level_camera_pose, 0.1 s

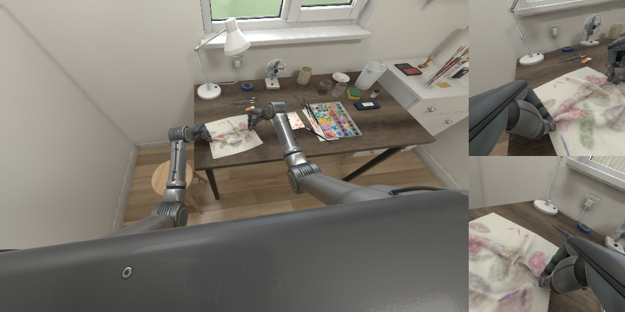R 93 710 633, -19 98 -8, -34 1 94, 0, tips 18 46 150, 20 60 149, 7 53 75, -12 50 67, -26 49 61. L -139 710 547, 41 91 5, 14 0 -99, 0, tips 20 -45 150, 20 -60 149, 7 -52 77, -12 -49 68, -26 -49 62. Camera 728, 0 85 52, 100 0 0
R523677408481598492466501594000t500500500i500500500m500500500r500500500l500500500 L465678387541591505514500401000t500500500i500500500m500500500r500500500l500500500

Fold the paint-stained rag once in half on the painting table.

R523679408t505545477i507461477m500500501r500501500 L465678386544588516514511402000t503459480i507534481m500499499r500499500l500499500
